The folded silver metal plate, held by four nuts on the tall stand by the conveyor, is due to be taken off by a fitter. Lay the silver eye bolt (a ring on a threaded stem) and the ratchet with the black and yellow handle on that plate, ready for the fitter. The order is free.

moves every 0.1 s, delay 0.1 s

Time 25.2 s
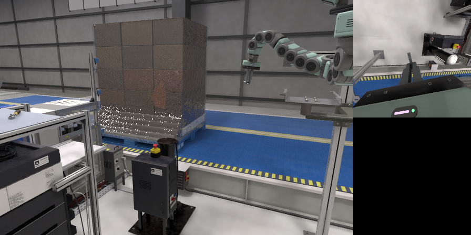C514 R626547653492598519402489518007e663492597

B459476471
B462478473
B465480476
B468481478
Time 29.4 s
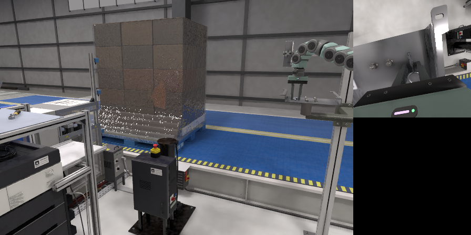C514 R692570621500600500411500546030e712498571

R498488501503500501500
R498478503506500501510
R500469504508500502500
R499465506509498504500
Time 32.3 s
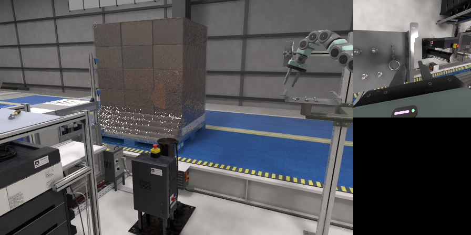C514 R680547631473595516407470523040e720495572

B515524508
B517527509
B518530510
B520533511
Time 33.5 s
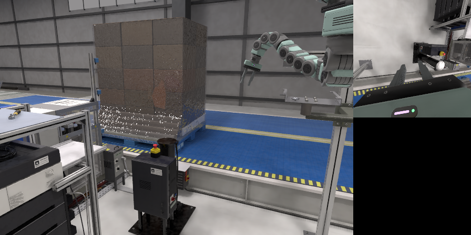C514 R612547651472595513406470513040e657495596

B533553517
B534555517
B534556518
B535558519
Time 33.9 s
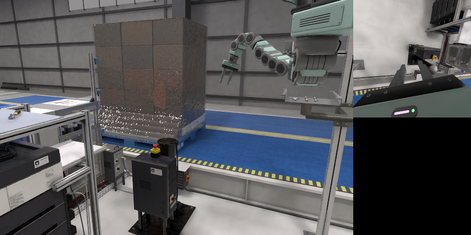C514 R576547658471595512405470508040e624495606

B536559519
B537561519
B537562520
B537562520
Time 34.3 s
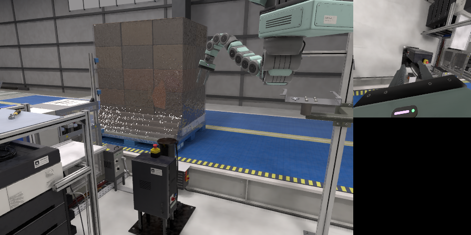C514 R536547664470595510405470503040e587495614

B538563520
B538563520
B538564521
B538564521
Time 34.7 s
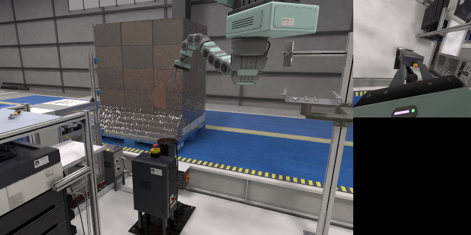C514 R493547667470595508405470497040e547495621

B539564521
B539564520
B538563520
B538563520
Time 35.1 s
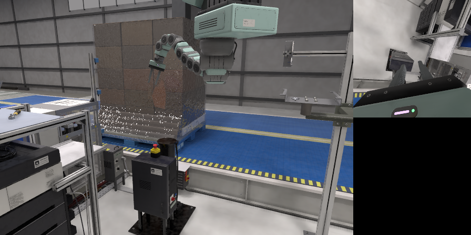C514 R449547668469595506405470491040e506495626

B538562520
B537562520
B536561520
B536560519
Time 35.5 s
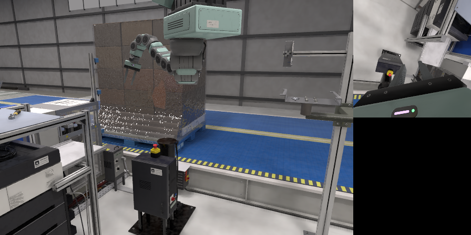C514 R406547666469595504406470485040e466495627

B536558518
B535556518
B533555518
B532554518
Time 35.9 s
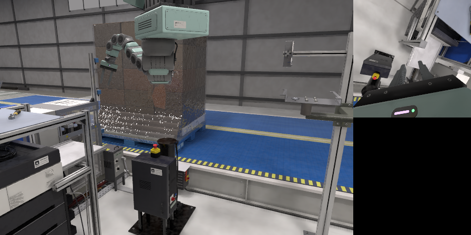C514 R366547662469595502407470479040e428495627

B531552517
B531550516
B529548515
B528546514
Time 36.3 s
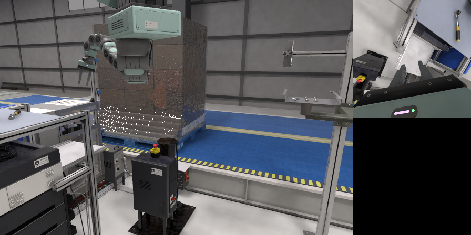C514 R331547656469595501408470474040e394495624

B526543514
B525540513
B524538513
B522536512
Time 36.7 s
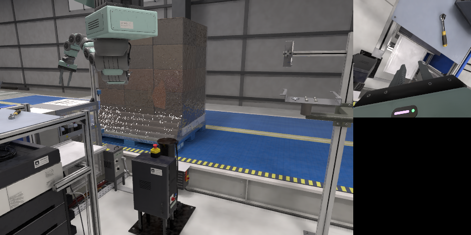C514 R302547650469595499409470470040e366495621

B520533511
B518530509
B517528508
B515525508
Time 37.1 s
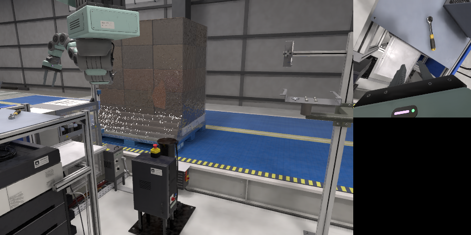C514 R279547644469595498410470467040e345495617

B514521507
B512518506
B510515505
B507512504
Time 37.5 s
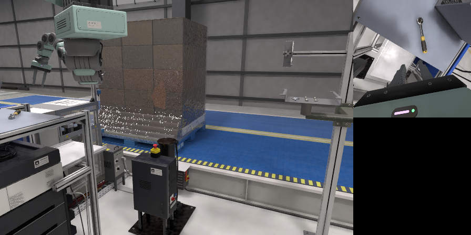C514 R266547641469595498411470466040e331495615

B505509503
B504506502
B502503501
hold
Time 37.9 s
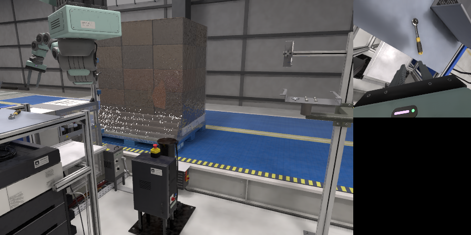C514 R258547638469595497411470465040e325495613

hold
hold
R498505495499500499500
R495512488498499498500e496500495
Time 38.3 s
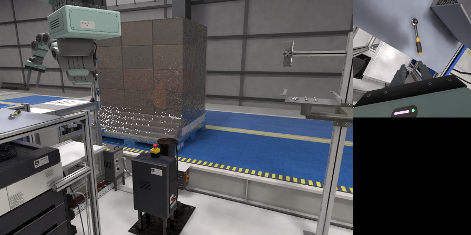C514 R258547638469595497411470465040e325495613

R490522479497499497500e492504492
R488530473497499496500e487510489
R485535467497498495500
R486541464496498495500
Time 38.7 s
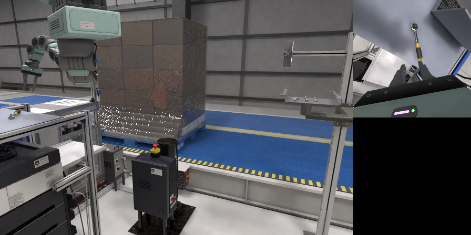C514 R254556630473596493411472465040e321497610

R486540465495499495500
R486540466495499495500
R485539467496499495500
R486539469497499496500
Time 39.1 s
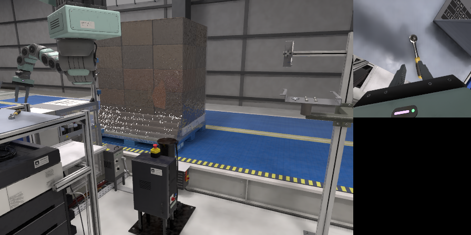C514 R248573615481597486410477464040e312505604

R490534475
R493525482e495519490
R496517490e499516494
R497512494
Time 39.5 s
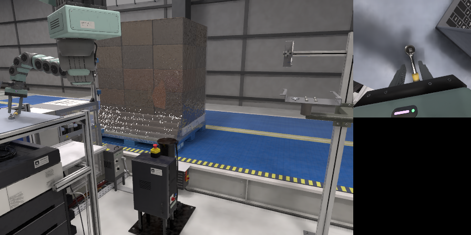C514 R243588605485597482409480464040e305512599

R499506497
R500502499
hold
hold
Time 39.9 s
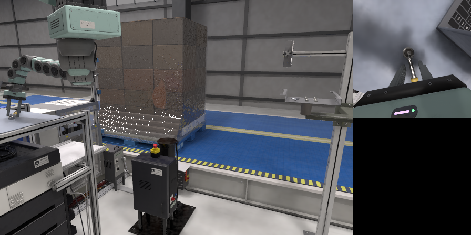C514 R242591603485597483409479464040e305514597

R500501500500500500460
hold
hold
hold
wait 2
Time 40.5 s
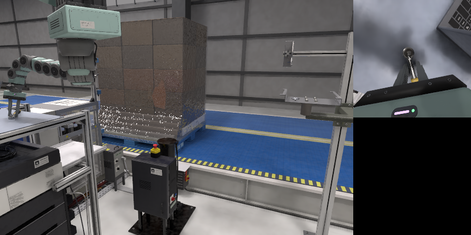C514 R242591603485597483409479464021e305514597

hold
hold
R501496502
R503490505
R505480510
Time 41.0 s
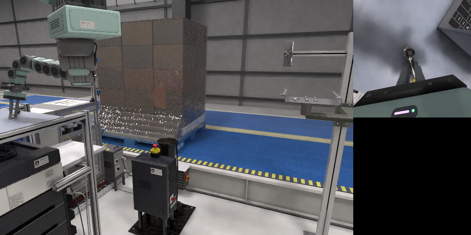C514 R243591603485597483409479464015e306514597

R507470514
R507462515500499501500
R504457513501499503500
R499454512503499505500
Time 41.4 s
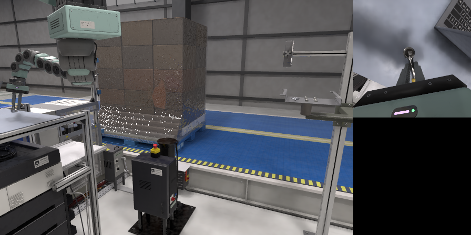C514 R246579608484597483409479463015e308509601

R496452515504499506500
R495453516504499506500
R495454515505499506500
R495463512504499505500
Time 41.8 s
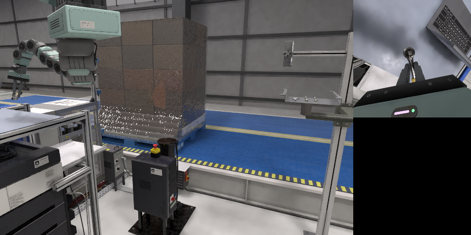C514 R245560614476596488412473461015e312501603

R496474508503499504500
R497485504
R499493502
hold
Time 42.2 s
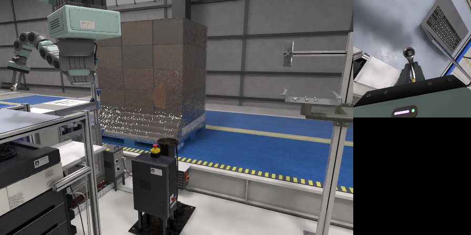C514 R243548618471595492414470459015e313494604

hold
hold
hold
B498497499
B497494498
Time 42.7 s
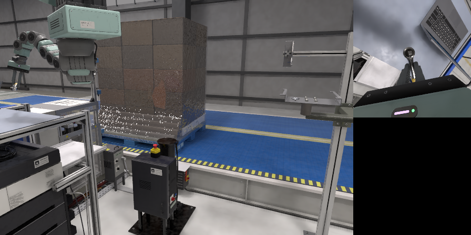C514 R243547618471595492414470459015e312493604

B495491496
B493488495
B491485494
B490482493
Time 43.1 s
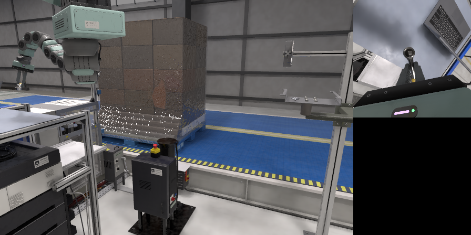C514 R250547621471595493413470460015e318493605

B488479492
B486476491
B485474490
B484471489
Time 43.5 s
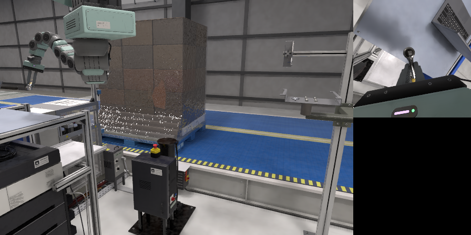C514 R264547626470595494412470462015e331493609

B482468487
B480465486
B479463486
B477461485
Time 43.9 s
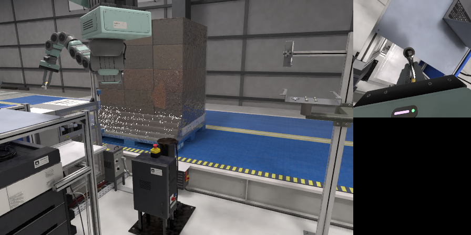C514 R286547634470595495411470466015e351493614

B476459484
B474456483
B473454482
B472452481
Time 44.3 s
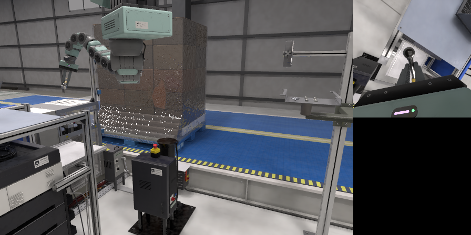C514 R315547643470595496409470470015e378493619

B471450480
B470448479
B468446479
B467445478
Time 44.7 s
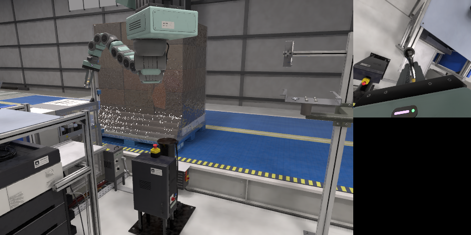C514 R350547651470595498408470476015e411493623

B467443478
B466442477
B465441477
B464440476
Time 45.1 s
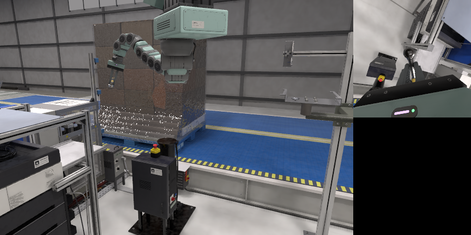C514 R390547658470595500406470482015e448493626

B464438476
B463437475
B463437475
B463437475
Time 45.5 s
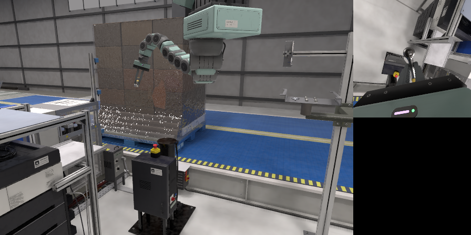C514 R434547662470595503405470490015e489493626

B462436475
B462436475
B462436475
B462436475
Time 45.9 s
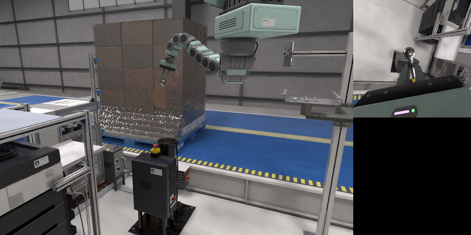C514 R479547663470595505405470497015e532493623

B462435474
B462436474
B462436475
B463437476
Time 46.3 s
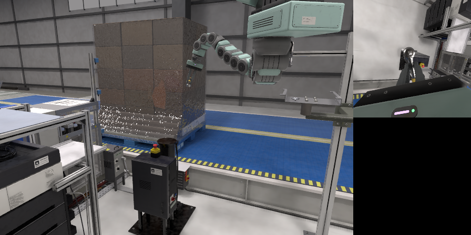C514 R525547661471595507405470505015e574493616

B463438475
B464439475
B464439476
B465440477
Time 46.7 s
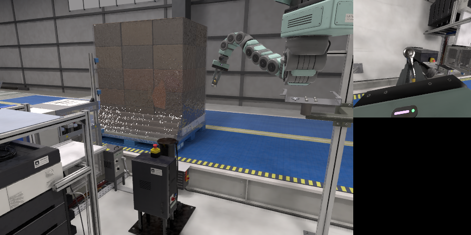C514 R569547655471595509405470512015e615493606

B466441477
B467443478
B467445478
B468446479
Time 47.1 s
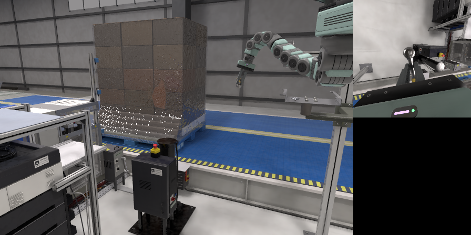C514 R604547647472595511406470518015e652493595

B469447479
B471449480
B472452481
B473454482
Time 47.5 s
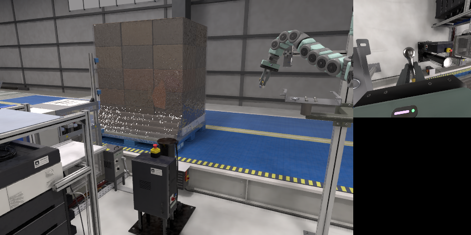C514 R645547636473595513408470524015e685494582

B474455483
B475457483
B477460484
B478463485
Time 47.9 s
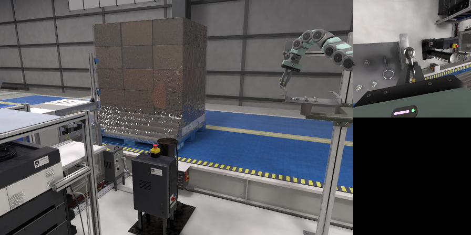C514 R674547626474595515409470529015e711493569

B480465487
B481468488
B483470488
B485473489
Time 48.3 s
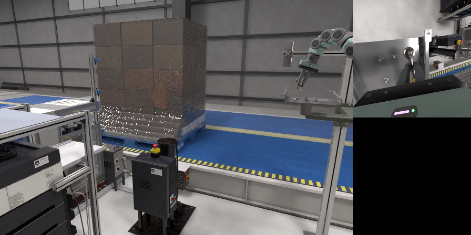C514 R696547617474595516410470533015e732494558

B486476490
B488479492
B489481493
B491484494
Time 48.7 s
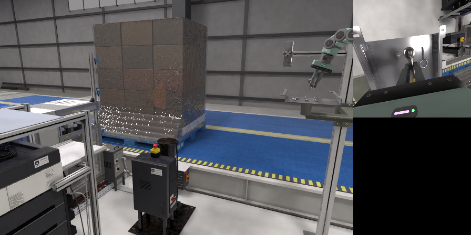C514 R711547610475595516411470535015e746494550

B493487495
B495491496
B496494497
B498496499
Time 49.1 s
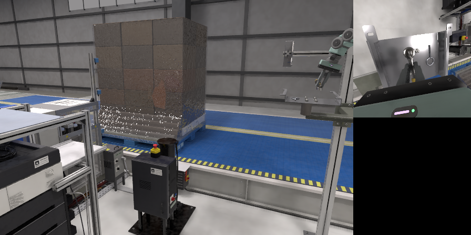C514 R719547607475595517412470537015e754493546

hold
hold
hold
hold
R504501497499501500500
